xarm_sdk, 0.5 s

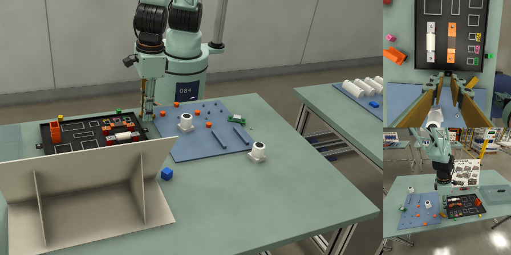R 563 -350 879, 1 -2 -100, -100 9 -1, 20. Base. Camera 1671 -719 1617, -74 37 -56, 38 92 10
arm.set_servo_cartesian([563.1, -349.6, 878.7, -179.4, -0.8, -95.2])
arm.set_gripper_position(97)
base.move(0.0, 0.0, 0.0)

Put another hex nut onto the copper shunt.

arm.set_servo_cartesian([528.7, -236.2, 869.3, -179.8, -0.1, -75.7])
